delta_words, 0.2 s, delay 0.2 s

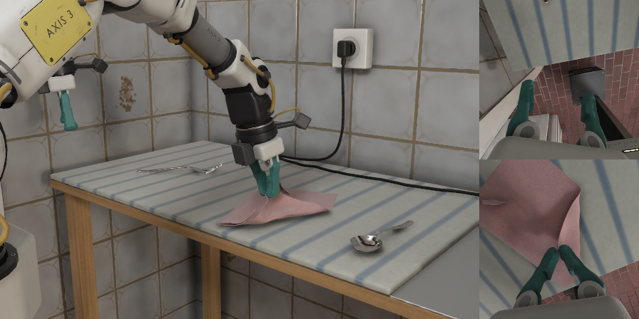R 48 271 876, 21 97 8, 58 -6 -81, 2. L -340 181 1050, 9 99 4, 38 0 -92, 72. Camera 320, 0 24 97, 100 1 0

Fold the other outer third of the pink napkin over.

R left 31 up 4 away 14 tipnear 4 ccw 16 tipright 7 open 1 L right 0
